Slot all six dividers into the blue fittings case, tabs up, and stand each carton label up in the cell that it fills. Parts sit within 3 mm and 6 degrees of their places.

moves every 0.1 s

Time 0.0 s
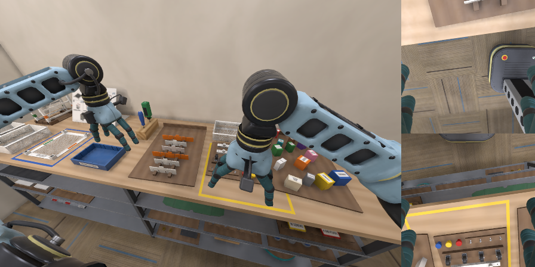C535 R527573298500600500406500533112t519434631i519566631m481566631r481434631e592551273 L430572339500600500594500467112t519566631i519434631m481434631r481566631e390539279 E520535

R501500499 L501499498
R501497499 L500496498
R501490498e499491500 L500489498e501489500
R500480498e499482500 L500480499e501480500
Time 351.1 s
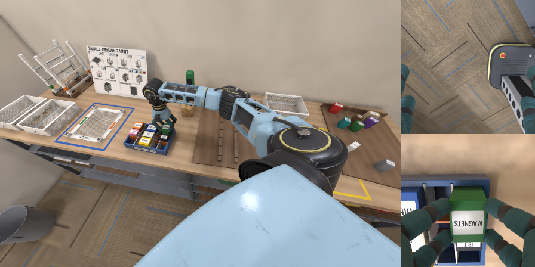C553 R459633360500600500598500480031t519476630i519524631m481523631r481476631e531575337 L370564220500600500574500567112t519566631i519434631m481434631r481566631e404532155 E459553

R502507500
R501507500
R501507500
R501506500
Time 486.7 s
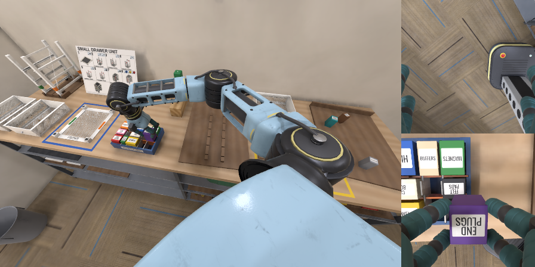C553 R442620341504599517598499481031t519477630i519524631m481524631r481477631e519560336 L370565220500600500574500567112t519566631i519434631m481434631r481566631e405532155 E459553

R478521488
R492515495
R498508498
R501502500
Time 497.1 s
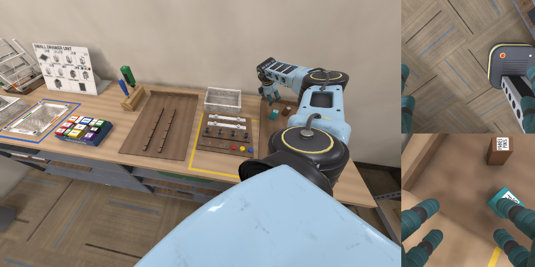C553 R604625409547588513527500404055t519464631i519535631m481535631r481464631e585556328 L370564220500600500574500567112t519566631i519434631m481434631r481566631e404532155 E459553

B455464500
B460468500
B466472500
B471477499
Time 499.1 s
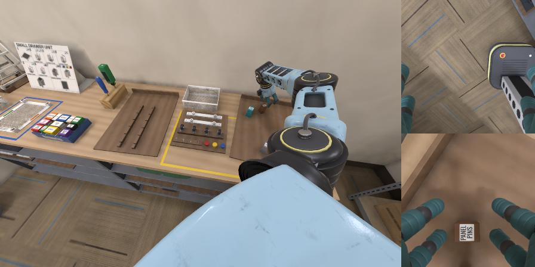C553 R604631410547588512526500404045t519469631i519531631m481531631r481469631e582559331 L370564220500600500574500567112t519566631i519434631m481434631r481566631e404532155 E459553

R500520500t500503500i500495499m500495499r500505499
R500511499t500499500i500501500m500501500r500499500
Rt500497501
hold
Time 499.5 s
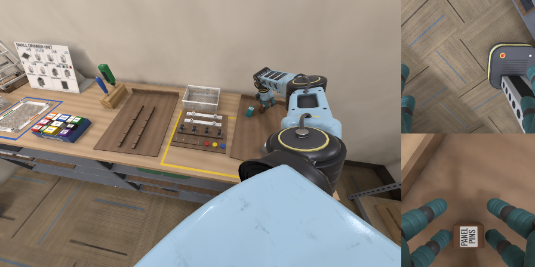C553 R604637410547587513526500404040t519471631i519527631m481527631r481473631e579562332 L370564220500600500574500567112t519566631i519434631m481434631r481566631e404532155 E459553

R500500499
hold
hold
Rt500505500i500490500m500495500r500510500
hold
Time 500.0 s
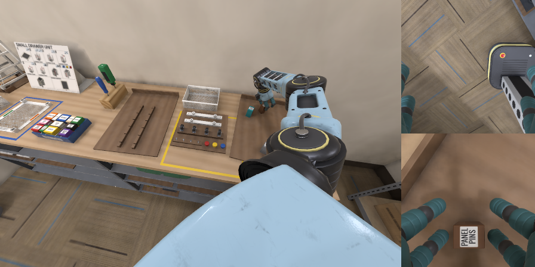C553 R604637410547587513527500404040t519471631i519528631m481529631r481472631e579562332 L370564220500600500574500567112t519566631i519434631m481434631r481566631e404532155 E459553

Rt500506500i500495500m500495500r500505500
Rt500506500i500496500m500495500r500504500
Rt500501500i500499500m500499500r500501500
Rt500505498i500490497m500490497r500511497
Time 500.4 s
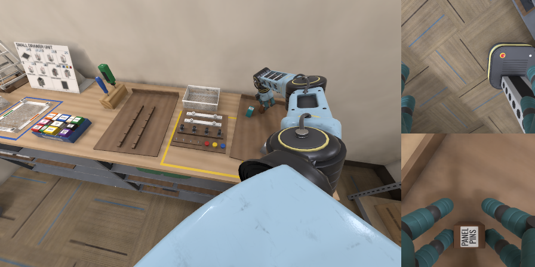C553 R604637410547587513527500404027t519478631i519521631m481524631r481478631e579562332 L370564220500600500574500567112t519566631i519434631m481434631r481566631e404532155 E459553

Rt500511496i500480493m500479493r500522492
Rt500517493i500473488m500471488r500530487
Ri500480490r500528487
Rt500493503i500514505m500496500r500501500
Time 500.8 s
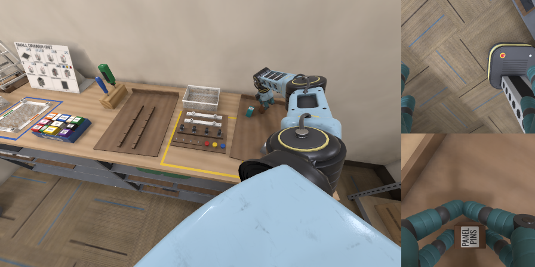C553 R604637410547587513527500404000t519490627i519501624m481523631r481480631e579562332 L370564220500600500574500567112t519566631i519434631m481434631r481566631e404532155 E459553

Ri500518507m500495500
R500498499m500494500
R500491499m500493500r500503500
R500479499m500492499r500504499
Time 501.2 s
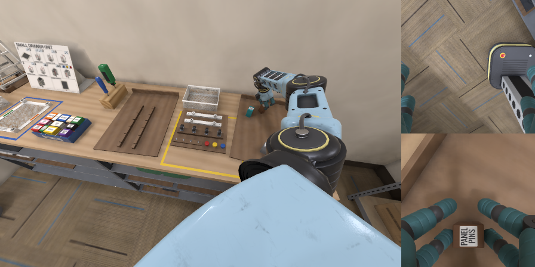C553 R604636410547587513527500404021t519481631i519518631m481523632r481477632e580561332 L370564220500600500574500567112t519566631i519434631m481434631r481566631e404532155 E459553

R493463497500496500500m500492499r500506499
R481448493500489500500m500492498
R463445486500479500500m500492498r500508498
R445455480500469500500
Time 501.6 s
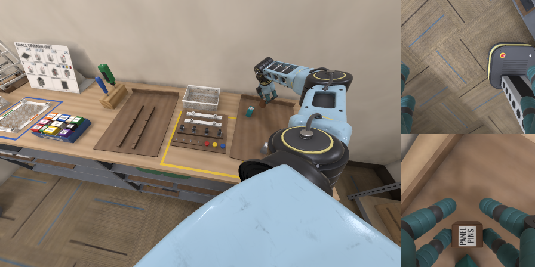C553 R598622409545587518537500407022t519481631i519519631m481522632r481476632e588555326 L370564220500600500574500567112t519566631i519434631m481434631r481566631e404532155 E459553

R431471475500461500500m500491497r500509497
R423485473500456500500r500510497
R420494473499454501500m500490497r500511497
R419499473499453501500m500490497
